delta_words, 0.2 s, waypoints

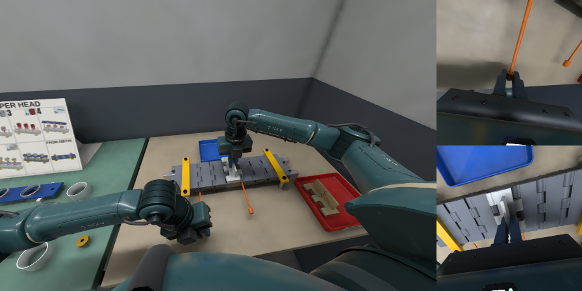R 54 409 380, 0 100 0, 99 0 16, 6. L -43 453 157, 34 94 5, 93 -34 15, 14. Base. Camera 493, 0 64 77, 100 0 0

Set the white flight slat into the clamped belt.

R down 3 tipaway 0 close 6 L right 0 tipaway 0 close 14 B500500500
